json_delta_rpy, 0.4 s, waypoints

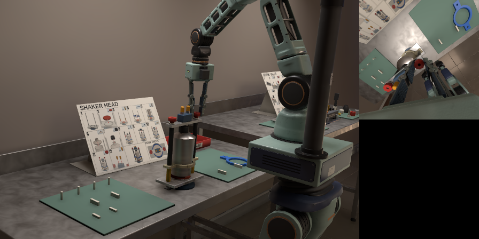R 478 -86 282, 0 0 -100, -43 -90 0, 31. Base. Camera -506 1277 619, 60 -77 -22, -78 -63 7

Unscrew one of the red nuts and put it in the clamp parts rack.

{"arm": {"position": {"x": -2.1, "y": -0.1, "z": 0.1}, "rotation": {"roll": 0.0, "pitch": 0.4, "yaw": 56.0}, "grip": 0.19}, "base": {"forward": -0.1, "left": -0.1, "turn_left": 0.0}}
